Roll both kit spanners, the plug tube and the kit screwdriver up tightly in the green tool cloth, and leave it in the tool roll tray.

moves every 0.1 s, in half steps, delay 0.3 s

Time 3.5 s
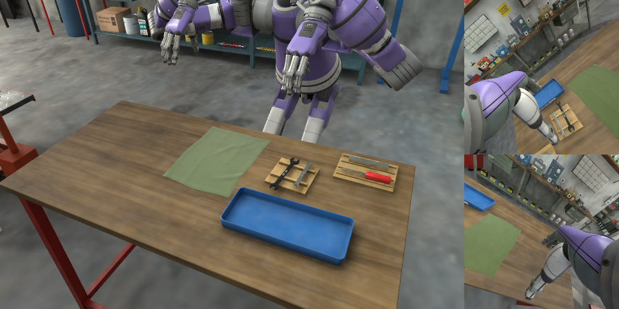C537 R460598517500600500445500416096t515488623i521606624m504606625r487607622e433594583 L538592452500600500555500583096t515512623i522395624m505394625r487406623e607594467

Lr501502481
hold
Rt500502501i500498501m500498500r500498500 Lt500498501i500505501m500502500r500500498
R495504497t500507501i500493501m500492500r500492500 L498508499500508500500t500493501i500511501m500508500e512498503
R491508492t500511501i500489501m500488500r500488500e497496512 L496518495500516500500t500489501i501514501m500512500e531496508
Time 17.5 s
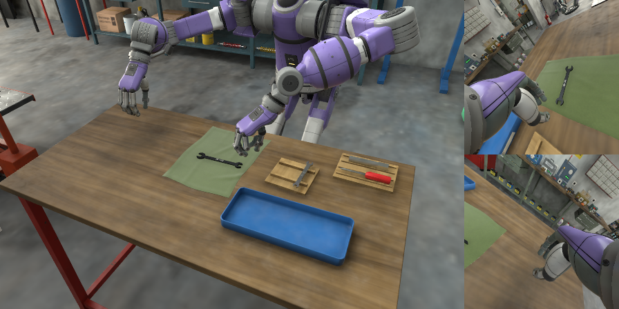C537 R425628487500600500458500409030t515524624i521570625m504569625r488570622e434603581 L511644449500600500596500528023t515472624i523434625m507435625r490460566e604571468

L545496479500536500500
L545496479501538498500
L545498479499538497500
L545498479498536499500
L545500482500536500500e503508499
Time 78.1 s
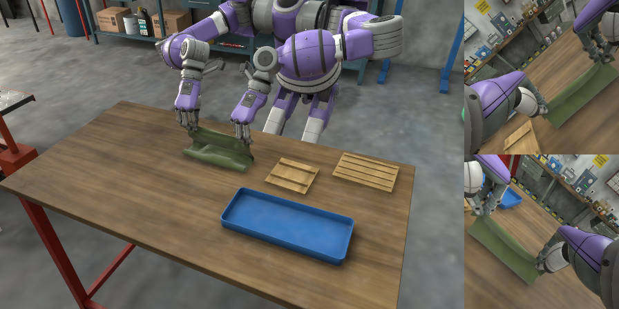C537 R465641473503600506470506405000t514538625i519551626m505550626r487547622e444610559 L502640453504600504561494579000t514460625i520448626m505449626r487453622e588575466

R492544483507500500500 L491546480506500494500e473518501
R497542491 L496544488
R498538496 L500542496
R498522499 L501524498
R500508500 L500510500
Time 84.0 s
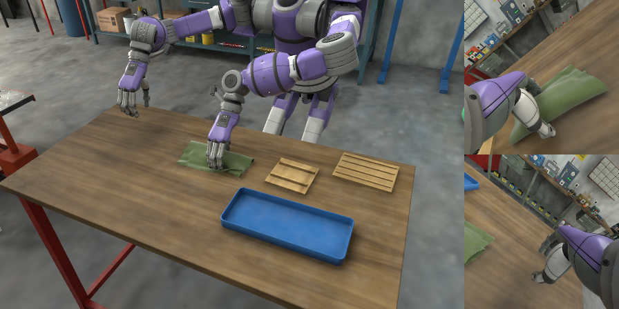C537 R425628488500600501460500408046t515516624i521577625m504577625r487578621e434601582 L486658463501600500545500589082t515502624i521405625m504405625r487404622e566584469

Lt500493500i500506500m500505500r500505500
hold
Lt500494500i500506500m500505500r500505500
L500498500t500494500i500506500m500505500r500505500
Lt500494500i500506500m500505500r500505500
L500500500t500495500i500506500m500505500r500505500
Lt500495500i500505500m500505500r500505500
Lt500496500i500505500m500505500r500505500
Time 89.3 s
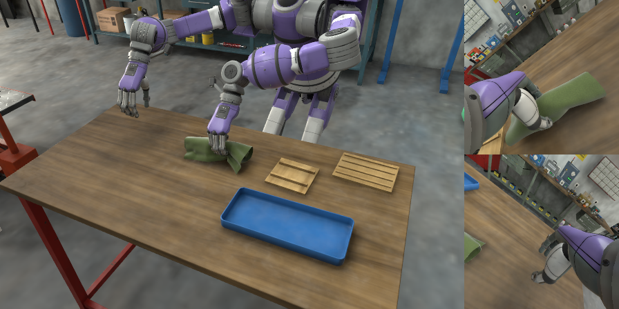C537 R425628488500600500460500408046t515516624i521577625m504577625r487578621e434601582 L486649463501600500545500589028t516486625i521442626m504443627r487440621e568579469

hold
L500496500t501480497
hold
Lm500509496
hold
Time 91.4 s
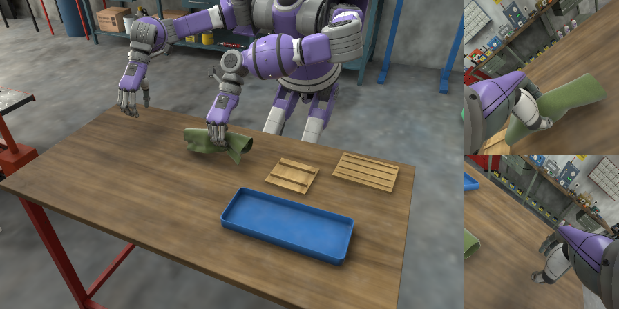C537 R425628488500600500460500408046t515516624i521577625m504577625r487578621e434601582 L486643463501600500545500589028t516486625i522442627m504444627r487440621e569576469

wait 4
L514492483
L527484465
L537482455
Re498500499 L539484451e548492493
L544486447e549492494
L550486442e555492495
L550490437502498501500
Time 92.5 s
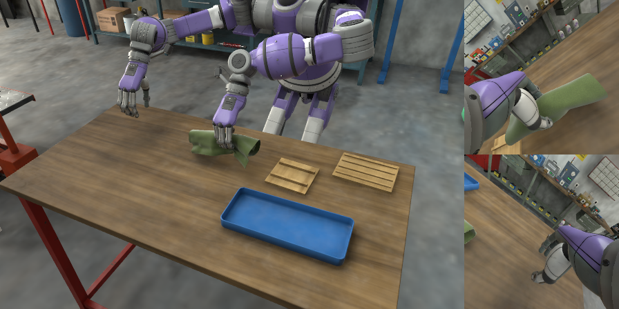C537 R425628488500600500460500408046t515516624i521577625m504577625r487578621e434601582 L493640454501600500545500589028t516486625i522442627m504444627r487440621e577574467

L553498432
L556502429
L557502430501500498500e545506500
L554500430e541502503
L556498429500498500500e538504503
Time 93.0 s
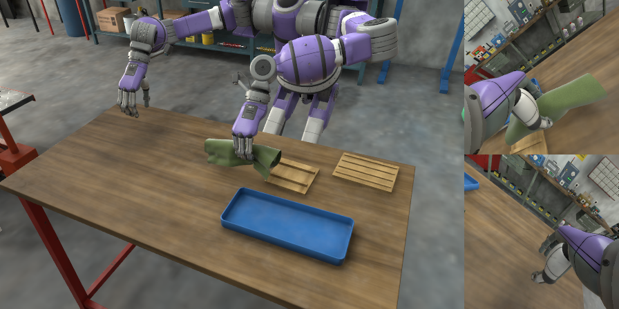C537 R425628488500600500460500408046t515516624i521577625m504577625r487578621e434601582 L506639438500600501544499590028t516486625i522442627m504444627r487440621e589575466

L557500430e534508503
L554498430e527506503
L557500430503500499500
L558502433
L551508435500498500500
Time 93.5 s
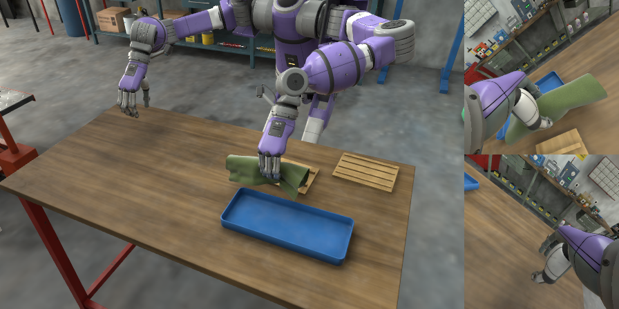C537 R425628488500600500460500408046t515516624i521577625m504577625r487578621e434601582 L522639417501600502544498590028t516486625i522442627m504444627r487440621e602577467

L539514444500498500500
L520528458503500499500
L503540473503500499500
L495540478
L491532477e468514494
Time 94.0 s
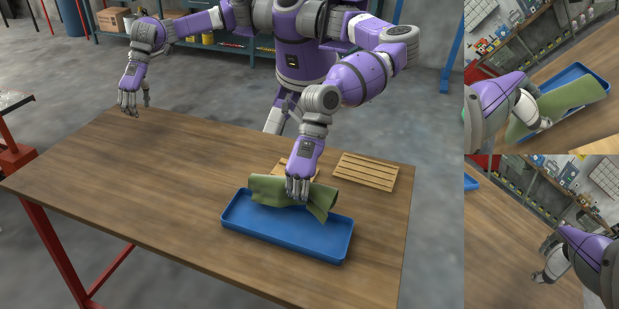C537 R425628488500600500460500408046t515516624i521577625m504577625r487578621e434601582 L534643401501600504543496590028t516486625i522442627m504444627r487440621e603581466

L491528477498500499500e469512497
L491524480e472512499
L490520482497500501500
L490518482496500502500
L490514482496500502500
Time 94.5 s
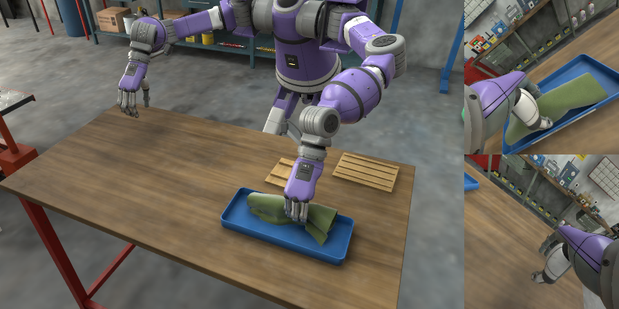C537 R425628488500600500460500408046t515516624i521577625m504577625r487578621e434601582 L532652395502600505543495590028t516486625i522442627m504443627r487440621e595586465

L491508485496500502500
L494504491
hold
hold
hold
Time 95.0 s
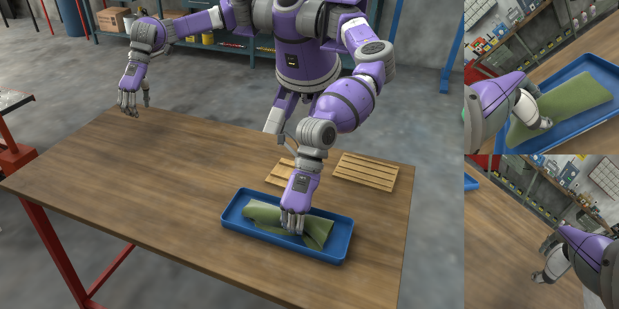C537 R425628488500600501460500408046t515516624i521577625m504577625r487578621e434601582 L530656391500600502544498590028t516486625i522442627m504443627r487440621e590590465

L500502500
hold
L499502502
hold
hold
hold
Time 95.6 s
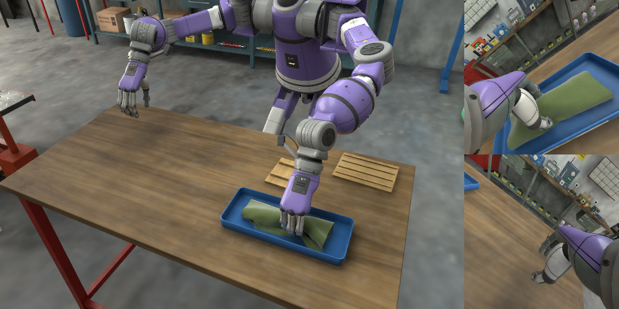C537 R425628488500600500460500408046t515516624i521577625m504577625r487578621e434601582 L530657391500600502543498590028t516486625i522443627m504444627r487440621e590590465

Lt500482498i499509497m500505498r500498501
Lt500493500i500492501m500491500r500487502
L500500500t500506500i500474500m500472501r500477501
Lt500512500i499471499m500471499r500474500
Lt500514499i499477497m500479497
Lt500507499i499489498m500490497r500491499
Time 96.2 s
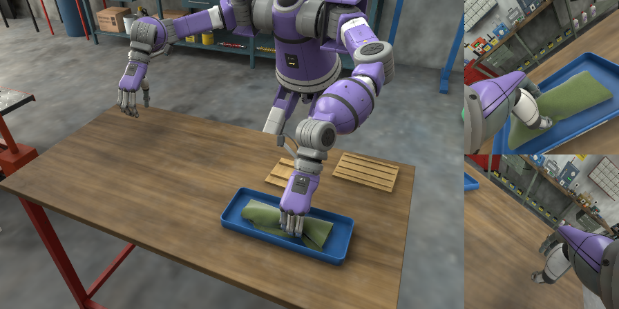C537 R425628488500600501460500408046t515516624i521577625m504577625r487578621e434601582 L530657391500600502543498590032t515484625i522437627m504437627r487432623e590590465

Lm500494499
Li500499500
Lm500497500
hold
hold
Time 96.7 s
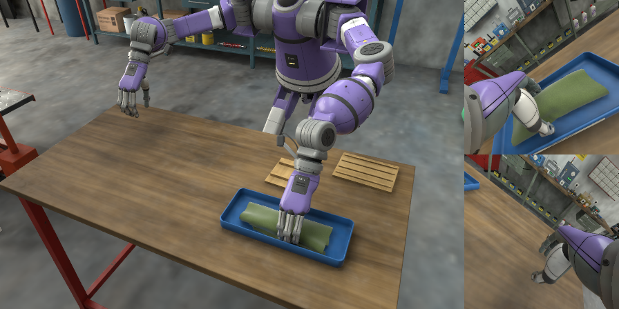C537 R425628488500600500460500408046t515516624i521577625m504577625r487578621e434601582 L530657391500600502543498590072t515497624i521409625m504410625r487410622e590590465

L502500501
L502500504
L502500504
L502496504m500501500
L501488503
L502474501
L500460500
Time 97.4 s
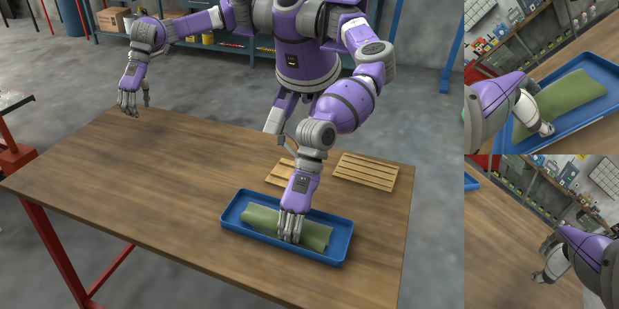C537 R425628488500600500460500408046t515516624i521577625m504577625r487578621e434601582 L530657392500600502543498590073t515497624i521409625m504408625r487409622e591590465

L501452503
L505452508
L511446516
L518440528e542460506
L522434540
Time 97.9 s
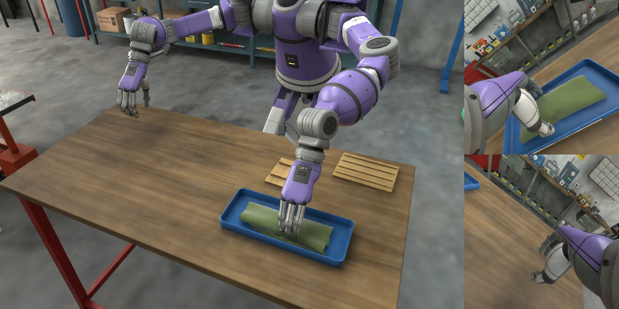C537 R425628488500600500460500408046t515516624i521577625m504577625r487578621e434601582 L530649392500600502543498590073t515497624i521409625m504409625r487409622e593586465

L524430551
L521436549
L517452540
L510472525
L503488509501500498500
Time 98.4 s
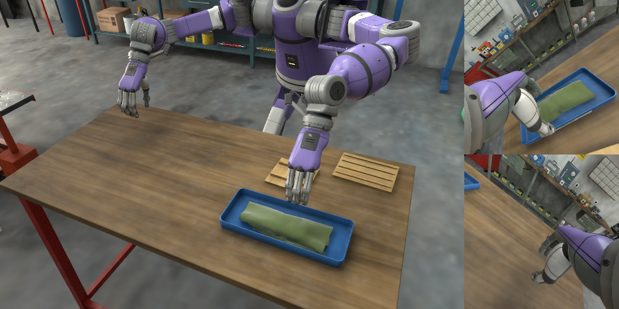C537 R425628488500600500460500408046t515516624i521577625m504577625r487578621e434601582 L536630402500600501543499590073t515497624i521409625m504409625r487409622e609575468

hold
hold
hold
L505516484t500504500i500496500m500496500r500495500
L511534464t500505500i500494500m500494500r500494500
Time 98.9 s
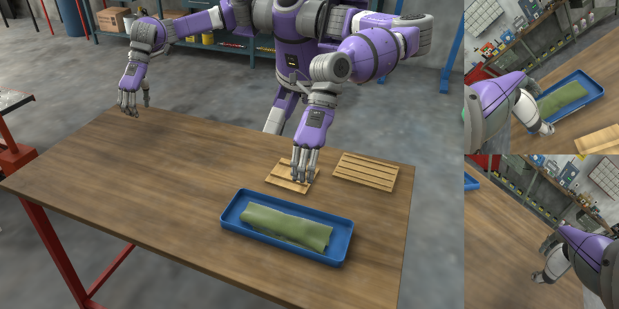C537 R425628488500600501460500408046t515516624i521577625m504577625r487578621e434601582 L538625407501600501543498590073t515497624i521409625m504409625r487409622e611574469

L516548446m500495500
L517554437499502502500i500498500e472524489
L518556435
L517554440497502501500
L516556446
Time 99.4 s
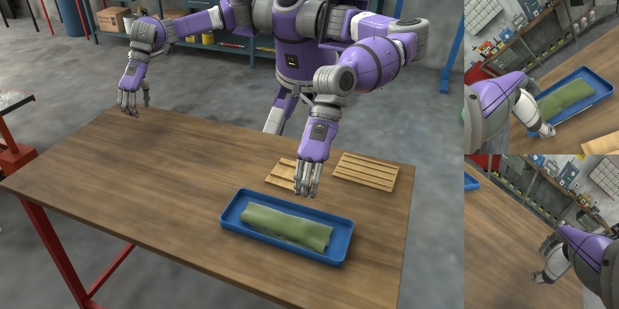C537 R425628488500600500460500408046t515516624i521577625m504577625r487578621e434601582 L540633398501600502544498590083t515502624i521404625m504404625r487404622e607578467

L514556457497500501500
L510552473
L503546488497500501500
L500538496
L498526499
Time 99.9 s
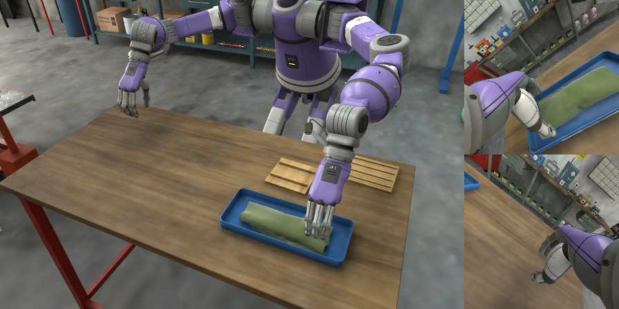C537 R425628488500600501460500408046t515516624i521577625m504577625r487578621e434601582 L544648384500600501545499589084t515502624i521404625m504404625r487403622e597588465

L499522502
L499520502
L500516500
hold
hold
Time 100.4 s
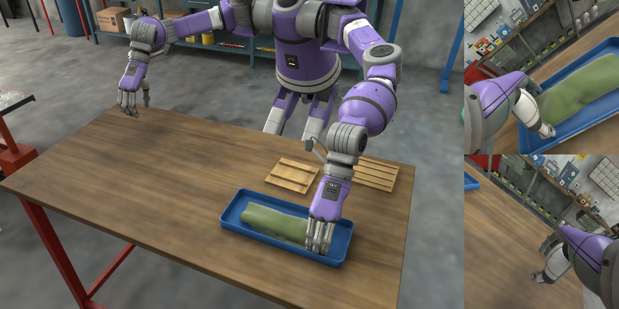C537 R425628488500600500460500408046t515516624i521577625m504577625r487578621e434601582 L544655383500600499545501589083t515502624i521404625m504404625r487403622e596592466

Lm501499501
hold
hold
L499506502
Lt500501500m500499500
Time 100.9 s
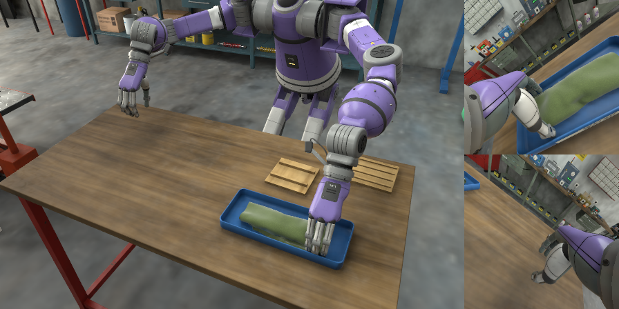C537 R425628488500600500460500408046t515516624i521577625m504577625r487578621e434601582 L544656383499600498545502589084t515502624i521404625m504403625r487403622e596593466

Lt500496500i500503500m500502499r500502500
L502500504500500500500t500490500i500509500m500508499r500508500
L505500508t500487500i500512500m500511500r500512500
L507498512497500501500t500494500i500511500m500511500r500511500
L505498510t500496500i500505500m499505500r500505500e521486504
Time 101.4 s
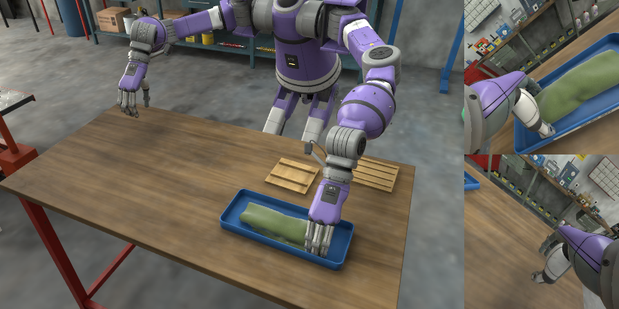C537 R425628488500600500460500408046t515516624i521577625m504577625r487578621e434601582 L544657383500600500545500589079t515499624i521406625m504405625r487405622e596593466

L504500505499500502500t500499500i500501500m499500500r500504500
L501502503t500494500i500502500m500501500r500505500
Lt500490500i500505500m500502500
Lt500488499i500507499m500504499
Lt500492499m500504499r500503500
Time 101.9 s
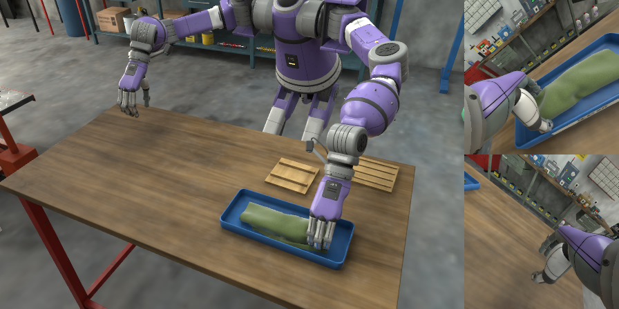C537 R425628488500600500460500408046t515516624i521577625m504577625r487578621e434601582 L545657385499600498545502589058t515489624i521417625m504416625r487417622e600591466

Lt500497500i500504500m500504500r500505500
Lm500503500r500505500
Lt500501500m500503500r500504500
Li500502500m500502500r500503500
Lt500501500r500503500
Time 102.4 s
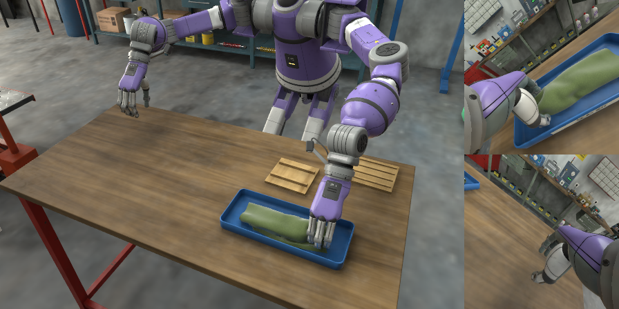C537 R425628488500600500460500408046t515516624i521577625m504577625r487578621e434601582 L545657385499600498545502589040t515477624i521424625m504420624r487423622e600591466

Li500501500
Lr500501500
L500496500t500504501i500497501m500498501r500496500
L500492500t500509501i500493501m500494501r500489500
L500488500t500512500i500491500m500492500r500487500
L500486500r500490500
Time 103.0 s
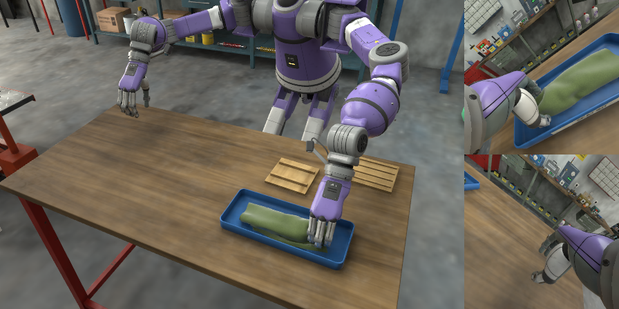C537 R425628488500600500460500408046t515516624i521577625m504577625r487578621e434601582 L545657385499600498545502589040t515479624i521425625m504423625r487429622e600591466

L500480500
L502472501i500498500m500499500
L502466501
L504462500
L511458505
